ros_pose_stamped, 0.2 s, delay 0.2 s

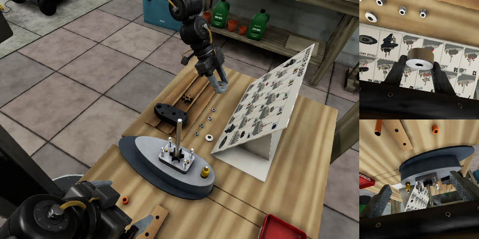R 466 -7 992, 17 56 -81, -96 29 0, 110. L 566 497 934, 61 -12 -78, 21 98 1, 47. Base. Camera 602 -128 1468, -18 61 -77, 94 34 5
right_pose: {position: {x: 0.4656, y: -0.0073, z: 0.9920}, orientation: {x: -0.566, y: 0.764, z: 0.184, w: 0.249}}
right_gripper: {position: 0.1096}
left_pose: {position: {x: 0.5663, y: 0.4970, z: 0.9337}, orientation: {x: 0.099, y: 0.939, z: -0.032, w: 0.328}}
left_gripper: {position: 0.0467}
base: {forward: 0.0000, left: 0.0000, turn_left: 0.000}

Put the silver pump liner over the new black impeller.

right_pose: {position: {x: 0.4657, y: -0.0073, z: 0.9921}, orientation: {x: -0.566, y: 0.764, z: 0.183, w: 0.250}}
left_pose: {position: {x: 0.5469, y: 0.4392, z: 0.9805}, orientation: {x: 0.132, y: 0.936, z: -0.044, w: 0.324}}
left_gripper: {position: 0.0368}
